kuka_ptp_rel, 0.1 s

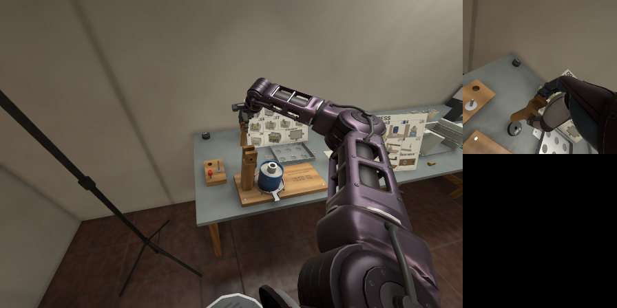R joints 98 62 -92 84 -111 66 -137, 587 -376 286, 0 0 -100, 95 -30 0, 32, tips 13 16 104, 20 60 105, 6 60 105, -9 36 47, -18 35 43. Torso joints 759. Base. Head -30 42. Camera 124 -45 637, 64 -37 -67, -50 -87 0

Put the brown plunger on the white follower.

PTP_REL {A1 0.26, A2 3.29, A3 0.37, A4 2.49, A5 0.38, A6 0.31, A7 -1.05}
GRIP(17.0)
